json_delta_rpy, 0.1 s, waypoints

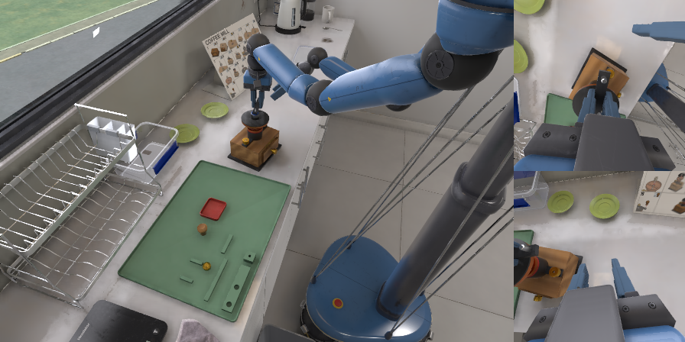R 639 -167 1024, 62 24 -75, 36 -93 0, 44. L 633 -18 1058, 0 0 -100, -94 -35 0, 17. Base. Camera 91 845 1737, 37 -59 -71, -84 -54 1

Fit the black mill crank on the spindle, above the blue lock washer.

{"right": {"position": {"x": -0.2, "y": 0.1, "z": 0.2}}, "left": {"position": {"x": -1.6, "y": -1.0, "z": -0.3}, "rotation": {"roll": -0.1, "pitch": -0.1, "yaw": -1.8}, "grip": 0.00}, "base": {"forward": 0.0, "left": 0.1, "turn_left": 0.0}}
